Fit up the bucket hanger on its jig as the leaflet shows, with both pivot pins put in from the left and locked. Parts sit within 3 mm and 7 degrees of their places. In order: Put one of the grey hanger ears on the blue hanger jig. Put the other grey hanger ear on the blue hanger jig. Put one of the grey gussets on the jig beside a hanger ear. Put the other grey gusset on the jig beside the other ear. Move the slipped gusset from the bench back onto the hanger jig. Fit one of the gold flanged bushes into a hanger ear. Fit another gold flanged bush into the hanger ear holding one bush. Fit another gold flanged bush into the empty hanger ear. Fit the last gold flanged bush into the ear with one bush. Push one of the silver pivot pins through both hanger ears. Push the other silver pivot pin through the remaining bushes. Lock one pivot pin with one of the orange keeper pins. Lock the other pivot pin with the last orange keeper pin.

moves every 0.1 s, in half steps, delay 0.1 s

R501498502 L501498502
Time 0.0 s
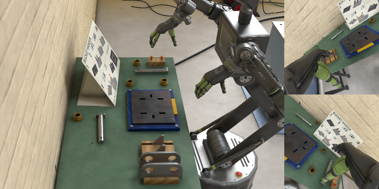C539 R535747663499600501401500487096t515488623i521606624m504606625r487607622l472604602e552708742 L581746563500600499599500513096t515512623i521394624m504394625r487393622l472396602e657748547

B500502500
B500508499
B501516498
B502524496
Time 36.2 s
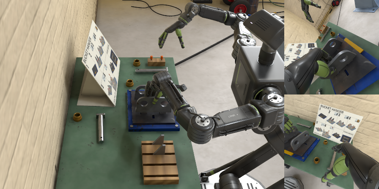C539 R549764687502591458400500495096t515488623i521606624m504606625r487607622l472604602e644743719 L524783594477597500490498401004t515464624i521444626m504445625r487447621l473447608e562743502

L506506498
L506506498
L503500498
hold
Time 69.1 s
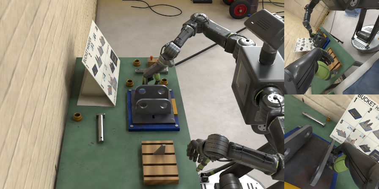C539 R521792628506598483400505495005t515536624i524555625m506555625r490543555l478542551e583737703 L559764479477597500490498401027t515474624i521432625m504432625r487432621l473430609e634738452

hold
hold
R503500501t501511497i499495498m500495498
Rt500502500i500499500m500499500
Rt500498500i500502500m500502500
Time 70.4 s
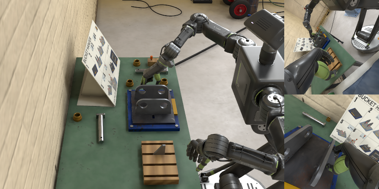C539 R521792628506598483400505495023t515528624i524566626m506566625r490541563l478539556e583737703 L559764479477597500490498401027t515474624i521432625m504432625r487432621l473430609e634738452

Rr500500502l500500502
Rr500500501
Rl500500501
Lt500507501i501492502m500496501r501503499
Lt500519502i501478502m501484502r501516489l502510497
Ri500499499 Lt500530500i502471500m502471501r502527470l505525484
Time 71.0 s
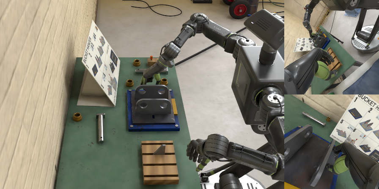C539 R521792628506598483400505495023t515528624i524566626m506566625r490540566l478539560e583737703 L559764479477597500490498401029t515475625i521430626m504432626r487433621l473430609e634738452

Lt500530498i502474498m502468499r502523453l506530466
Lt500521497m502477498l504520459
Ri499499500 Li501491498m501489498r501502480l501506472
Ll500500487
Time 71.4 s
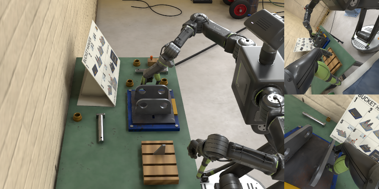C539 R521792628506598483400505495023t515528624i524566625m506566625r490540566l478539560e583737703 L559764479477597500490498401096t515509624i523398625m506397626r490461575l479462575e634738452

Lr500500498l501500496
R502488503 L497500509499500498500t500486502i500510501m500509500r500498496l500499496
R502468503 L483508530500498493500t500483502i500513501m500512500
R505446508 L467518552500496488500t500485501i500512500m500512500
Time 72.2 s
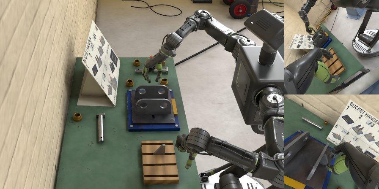C539 R524778633505598483400505495022t515528624i524565625m506566625r490540566l478539560e588733707 L549770494489599500494499400063t515491624i524414625m506413625r490460566l479461560e619741453

R545450588 L443532585500494481500t500490500i500512500m500512500e408512535
R541452583 L443532582501492483500t500492500i500507500m500511500e410510541
R536462567e565504523 L443532582501492483500t500496499m500503499l500500499e414512548
R526472548 L447530577501494483500t500499500i500503500m500502500l501500500e418510553
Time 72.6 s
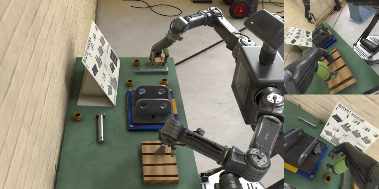C539 R533767651505598482400504495022t515528624i524565625m506566625r490540566l478539560e606734715 L537777512504600499499499400035t515478625i524428626m506428625r490460566l479461560e599744461

R512484523 L453524564501494487500t500495499i500504499m500503499
L469518544501494490500t501484496i499509498m500509498r500500497l500500498
L487506520t500498500i500502500m500501500r499500500l499500500
Lt501492498i500505499m500504499r500500499l500500499
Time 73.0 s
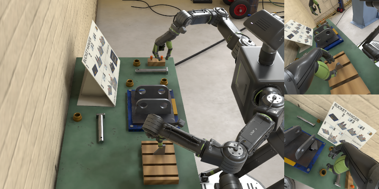C539 R536764657506598482400505495022t515528624i524565625m506566625r490540566l478539560e612735717 L527783527516599500504500400023t515471623i523433625m506433624r490460565l479461559e584746471

L505498497t499508502i501496501m500497501r500500502l500500501
Lm500498501
Li500496501r500500501
hold
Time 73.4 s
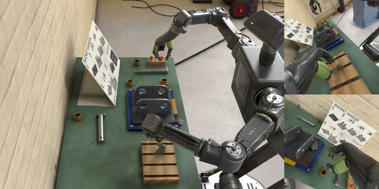C539 R536763657506598483400505495022t515528624i524565625m506566625r490540566l478539560e612735717 L527783527516599500504500400024t515472624i524433625m506433625r490460566l478461559e584746471

hold
L502498499
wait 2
L501498497
hold
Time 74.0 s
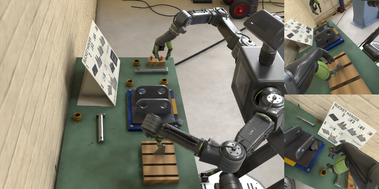C539 R536764657506598483400505495022t515528624i524565625m506566625r490540566l478539560e612735717 L527783527516599500504500400027t514474624i524432625m506432625r490460566l478461559e584746471

hold
L507508500
L513518501499502503500
R503498498 L511530502
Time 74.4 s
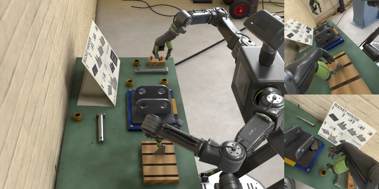C539 R536764657506598483400505495022t515528624i524565625m506566625r490540566l478539560e612735717 L527784527516599500504500400027t514474624i524432625m506432625r490460566l478461559e584746471

L508538502
L506542501
L502540499498500501500
L502530499
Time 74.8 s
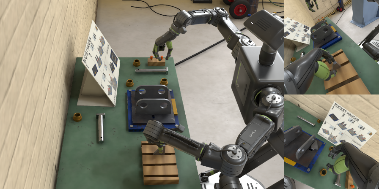C539 R536764657506598483400505495022t515528624i524565625m506566625r490540566l478539560e612735717 L528792527515599500503500400027t514474624i524432625m506432625r490460566l478461559e586750470

L502518499
hold
hold
L503498501
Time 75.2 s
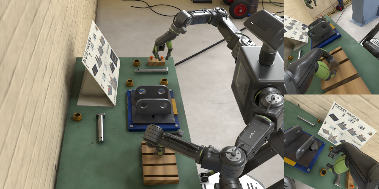C539 R536764657506598483400505495022t515528624i524565625m506566625r490540566l478539560e612735717 L528797527515599499503499400027t514474624i524432625m506432625r490460566l478461559e586752471

hold
Lt501495500i500505500m500505500
hold
Lt500495500i500505500m500505500
Lt500496500i500505500m500505500
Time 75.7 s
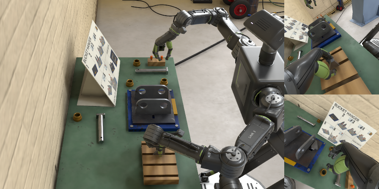C539 R536764657506598483400505495022t515528624i524565625m506566625r490540566l478539560e612735717 L528797527515599499503499400019t515470624i524436625m506436625r490460566l478461559e586752471

Lt500497500i500505500m500505500
Lt500496500i500505500m500505500
Lt500496500i500505500m500503500
Lt500496500i500500499m500500499
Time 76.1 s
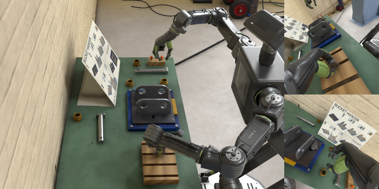C539 R536764657506598483400505495022t515528624i524565625m506566625r490540566l478539560e612735717 L528797527515599499503499400010t515466624i524441626m507440626r490460566l478461559e586752471

Lt500496500i500499499
Lt500498499i499504499m500503499
Lt501491497i499509498m499507498r500500498l501500499
Lt501485494i498512497m499511496r500500497l501500497
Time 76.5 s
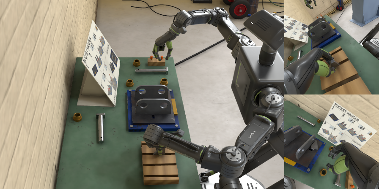C539 R536764657506598483400505495022t515528624i524565625m506566625r490540566l478539560e612735717 L528797527515599499503499400007t515463624i524441626m507441625r490460566l478461559e586752471

Lt502482493i498512496r500500497
Lr500500497l501500497
Lr500500497
Lr500500497l501499498
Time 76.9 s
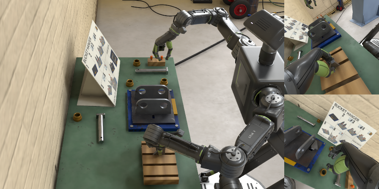C539 R536764657506598483400505495022t515528624i524565625m506566625r490540566l478539560e612735717 L528797527515599499503499400005t515463624i524443626m506442625r490460562l479461556e586752471

Lr500500497l500500498
L501496497
L501484497r500499497l500500498
L502472499500498500500
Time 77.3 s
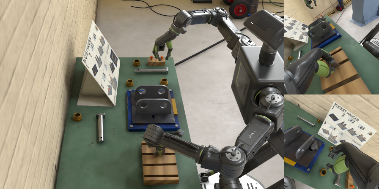C539 R536764657506598483400505495022t515528624i524565625m506566625r490540566l478539560e612735717 L528797527515599499503499400005t515463624i524443626m506442625r490460559l479461554e586752471

L500460504501492502500
L501458513501486502500r499499499l500499499
L500468522500476500500e507484493
L498482527500468500500e509488492
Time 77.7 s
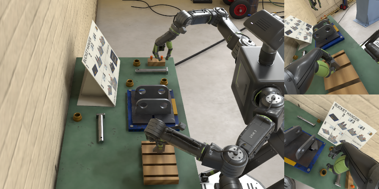C539 R536764657506598483400505495022t515528624i524565625m506566625r490540566l478539560e612735717 L528790529514599501511499401005t515463624i524443626m506442625r490459557l479460552e586749470

L498490530502466499500r500499499l500499499e509492492
L498496530502466499500
L497494528501466502500
L498492527501468502500
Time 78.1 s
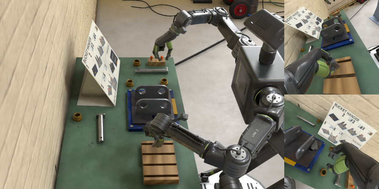C539 R536764657506598483400505495022t515528624i524565625m506566625r490540566l478539560e612734717 L527788536514599505536499407005t515463624i524443626m506442625r490458556l478458551e588747468

L500492529500468500500
L501494531500466500500
L500494529500466500500
L500494529500466500500
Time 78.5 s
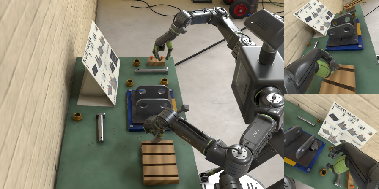C539 R536764657506598483400505495022t515528624i524565625m506566625r490540566l478539560e612734717 L526788542512599508559499419005t515463624i524443626m506442625r490458556l478458551e589746467

L498494530502466499500
L498494530503466501500
L500492529501466502500e490484506
L501494528500466500500
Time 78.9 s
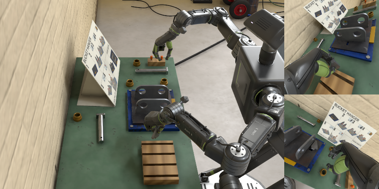C539 R536764657506598483400505495022t515528624i524565625m506566625r490540566l478539560e612734717 L525787549510599512577500437005t515463624i524443626m506442625r490458556l478458551e588745468

L500492529500466500500
L498494530500468500500
L498494530500466500500
L500494529500466500500
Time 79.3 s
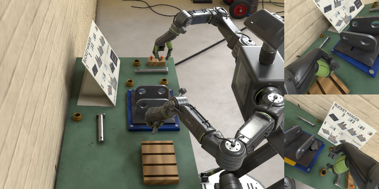C539 R536764657506598483400505495022t515528624i524565625m506566625r490540566l478539560e612734717 L524786556507599513591500458005t515463624i524443626m506442625r490458556l478458551e584743471

L500494529500466500500
L500494529500466500500
L500494529502466499500
L498494527500468500500
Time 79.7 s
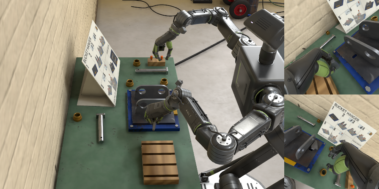C539 R536764657506598483400505495022t515528624i524565625m506566625r490540566l478539560e612734717 L524785562503599515599500483005t515463624i524443626m506442625r490458556l478458551e577743478

L499494524500472500500
L500494519500478500500
L503496508500488500500
hold
